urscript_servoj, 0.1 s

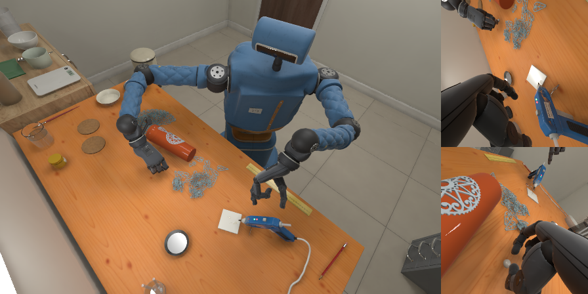R joints 85 95 -67 100 117 -62 -55, 510 -502 17, 7 -7 -99, 62 78 -2, 7, tips 17 30 108, 25 63 109, 6 44 75, -13 40 67. L joints 111 0 -64 66 68 -71 -59, 721 -96 171, 74 6 -67, 19 94 29, 46, tips 17 -4 123, 27 -88 125, 6 -44 74, -13 -40 66. Torso joints 125. Camera 958 -276 789, -59 5 -81, 1 100 5
servoj([1.4921, 1.6586, -1.1635, 1.7371, 2.0404, -1.0887, -0.9604]) # right
rq_move(237) # right
set_thumb([0.017, 0.030, 0.108]) # right
set_index([0.025, 0.063, 0.109]) # right
set_middle([0.006, 0.044, 0.075]) # right
set_ring([-0.013, 0.040, 0.067]) # right
servoj([1.9288, -0.0041, -1.1255, 1.1509, 1.1859, -1.2306, -1.0299]) # left
rq_move(133) # left
set_thumb([0.017, -0.004, 0.123]) # left
set_index([0.027, -0.088, 0.125]) # left
set_middle([0.006, -0.044, 0.074]) # left
set_ring([-0.013, -0.040, 0.066]) # left
set_torso([0.125])

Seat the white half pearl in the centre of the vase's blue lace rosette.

servoj([1.4847, 1.6628, -1.1575, 1.7305, 2.0431, -1.0801, -0.8412]) # right
rq_move(236) # right
rq_move(132) # left
set_thumb([0.017, -0.003, 0.123]) # left
set_index([0.028, -0.088, 0.125]) # left
